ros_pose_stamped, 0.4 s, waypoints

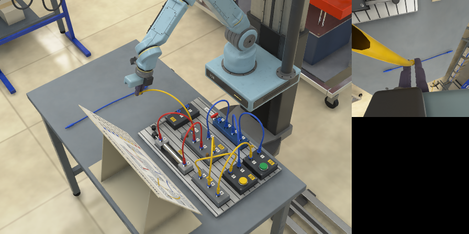R 607 10 146, 30 -5 -95, 95 8 29, 8. Base. Camera 1201 1160 1398, -37 -56 -74, -80 60 -5
pose: {position: {x: 0.6071, y: 0.0101, z: 0.1458}, orientation: {x: 0.671, y: 0.725, z: 0.084, w: 0.128}}
gripper: {position: 0.0084}
base: {forward: 0.0000, left: 0.0000, turn_left: 0.000}

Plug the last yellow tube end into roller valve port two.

pose: {position: {x: 0.5478, y: 0.0410, z: 0.1446}, orientation: {x: 0.744, y: 0.641, z: 0.180, w: -0.063}}
gripper: {position: 0.0000}
base: {forward: 0.0000, left: -0.0001, turn_left: 0.000}
